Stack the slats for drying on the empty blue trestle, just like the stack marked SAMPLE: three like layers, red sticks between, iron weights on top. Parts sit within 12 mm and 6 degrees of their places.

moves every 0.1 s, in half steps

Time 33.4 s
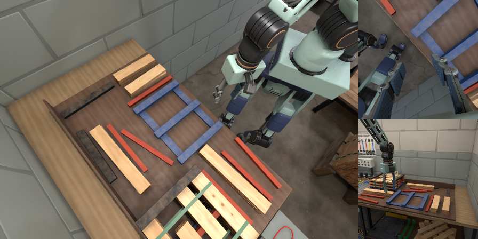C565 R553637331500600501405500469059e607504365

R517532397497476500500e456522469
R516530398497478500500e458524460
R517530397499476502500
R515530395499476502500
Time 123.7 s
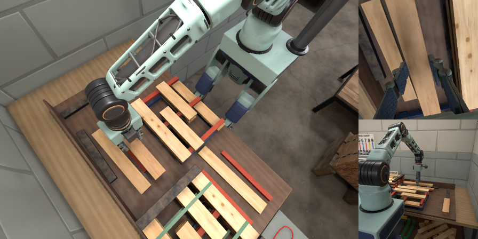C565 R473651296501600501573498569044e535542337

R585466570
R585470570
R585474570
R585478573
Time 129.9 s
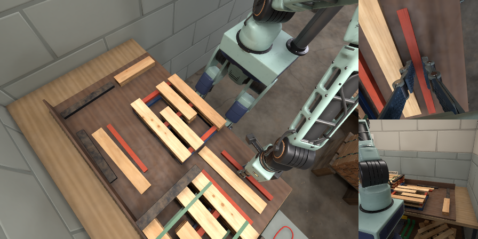C565 R575669273500600500572500569018e588530326

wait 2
R504498505500500500491
R508492509
R505480506500498500500
R500468503500494500500
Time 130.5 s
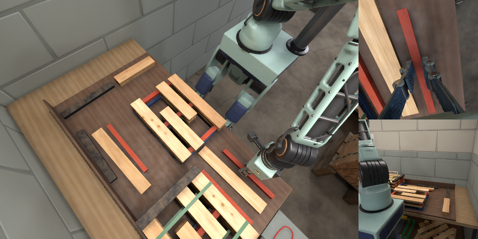C565 R576667274500600500572500570017e588528327

R495464504500484500500
R488464506500474500500
R479466511500468500500
R473468515501464498500
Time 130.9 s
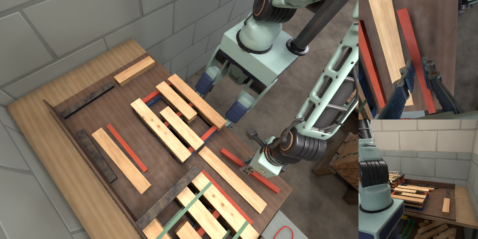C565 R574660276500600500558500581017e586523332

R469470517501464498500
R465472519500464500500
R465476519500464500500
R464478520500464500500
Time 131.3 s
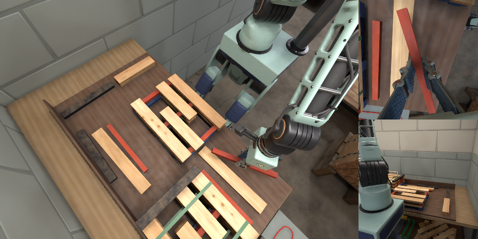C565 R566653280500600500534500594017e580519338

R463480519501464498500
R461480521501464498500
R461482521500464500500
R461484521500464500500
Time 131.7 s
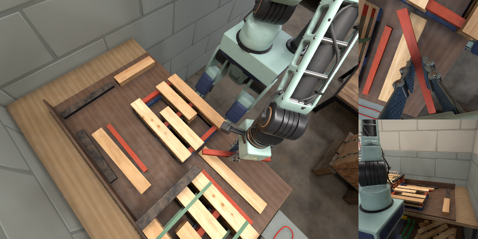C565 R558649284500600500506500600017e574516343

R463486519500464500500
R461488521500466500500
R460486522500464500500
R460488522500464500500
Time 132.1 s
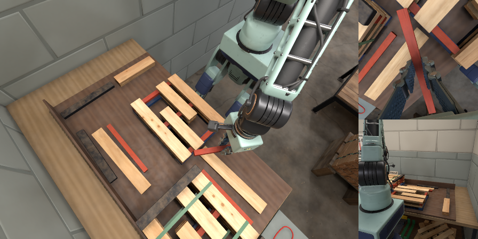C565 R549646289500600500478500598017e569513348

R460492522501464498500
R460492522501464498500
R458494521500464500500
R460498522500466500500
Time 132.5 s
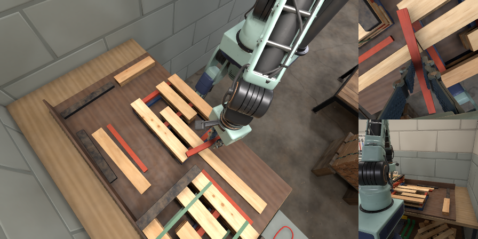C565 R540644294500600500452500588017e563513352

R463500519500468500500
R467502517500470500500
R475504513500476500500
R484504508500484500500
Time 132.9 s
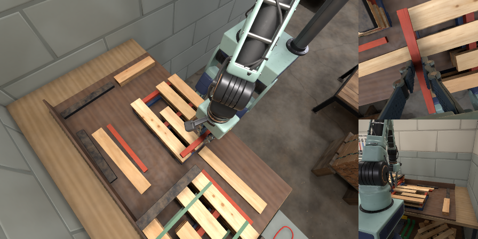C565 R533645298500600500434500575017e559513354

R492502504
hold
hold
hold
R501514498
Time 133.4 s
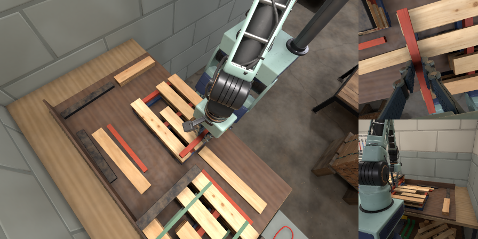C565 R532645298500600500432500573017e558513355

R502526494
R501528496500502500500
R501522498
R502514501
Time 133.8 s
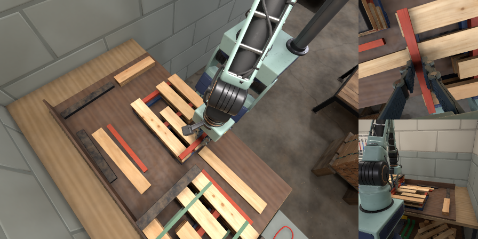C565 R532651298500600500432500574017e557515351

R500508500500500500515
R500506500
hold
hold
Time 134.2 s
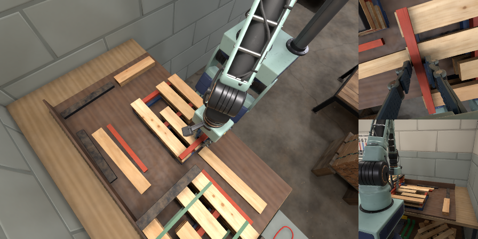C565 R532652298500600500432500574032e556516351

hold
hold
R500484500
R501468498500502500500
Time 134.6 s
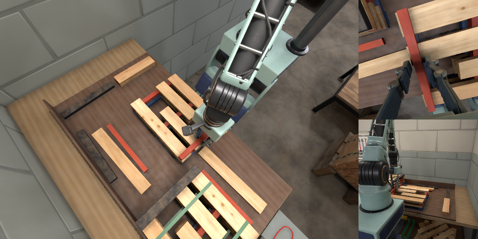C565 R532649298500600500432500574032e557515351

R503464492500514500500
R508470483500526500468
R514482473500532500500
R518490463500536500500
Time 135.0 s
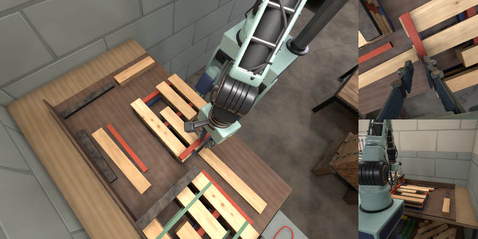C565 R534644293500600500449500586018e560513352

R521498460502536501500
R521502460500536500500
R521506460500536500500
R519508462500536500500
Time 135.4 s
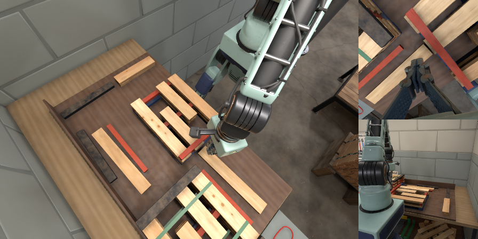C565 R539644284500600500474500597000e564516346

R521508460499538502500
R521508460499538502500
R521508460500536500500
R521510460500536500500
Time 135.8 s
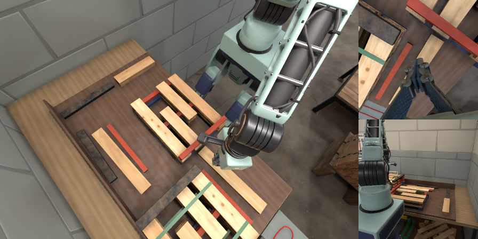C565 R543646275500600500503500600000e567520340

R521510460500536500500e510520475
R521510460499536502500
R518510461499536502500
R519510462500536500500
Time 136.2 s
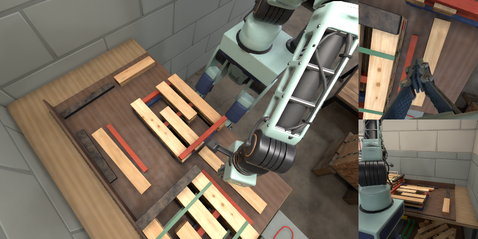C565 R548648267500600500530500595000e570524333

R519510462500536500500
R521510460499536502500
R521510460499536502500
R521508460498536499500
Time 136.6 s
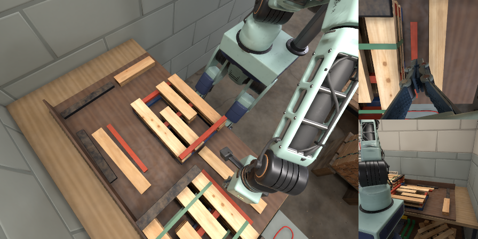C565 R552651258500600500555500583000e575530327

R518506463498534499500
R516504467500530500500
R514502475500522500500
R508502483499516502500
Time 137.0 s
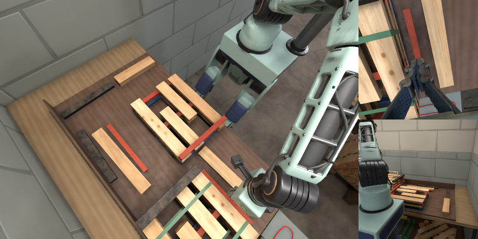C565 R555651251500600500571500570000e578535323

R503500492499508502500
hold
hold
R499518502
